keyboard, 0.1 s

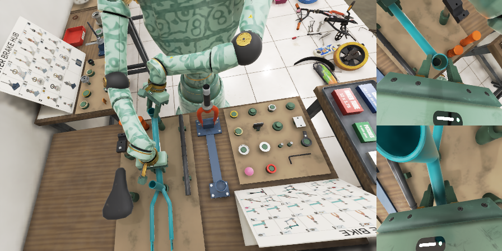R -213 715 142, 2 99 -17, -99 0 -10, 26. L -235 624 373, -37 85 -37, -72 -1 69, 36. Base. Camera 787, -11 90 43, 99 13 0

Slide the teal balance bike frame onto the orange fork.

R> r7 x10 L> r6 x35
